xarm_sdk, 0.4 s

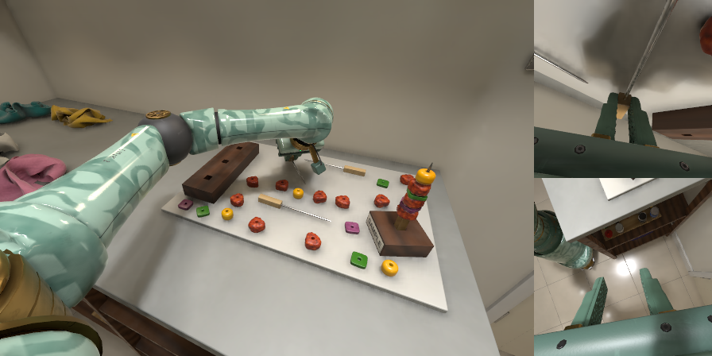R 545 -324 249, -4 42 -90, 100 9 0, 44. L 690 357 52, 40 47 -78, -77 64 -1, 15. Base. Head 38 37. Camera 190 54 403, 63 50 -60, 62 -79 0
right.set_servo_cartesian([544.9, -324.4, 248.6, -179.9, -25.2, 94.8])
right.set_gripper_position(337)
left.set_servo_cartesian([690.1, 356.5, 51.8, -179.1, 38.3, -129.1])
left.set_gripper_position(116)
base.move(0.0, 0.0, 0.0)
head.move(38.2, 36.6)

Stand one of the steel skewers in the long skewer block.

right.set_servo_cartesian([545.0, -324.5, 248.3, -179.9, -25.2, 94.8])
left.set_servo_cartesian([682.6, 369.0, 68.2, -179.2, 37.8, -146.5])
left.set_gripper_position(0)
base.move(0.1, -0.3, 0.0)
head.move(38.1, 36.6)
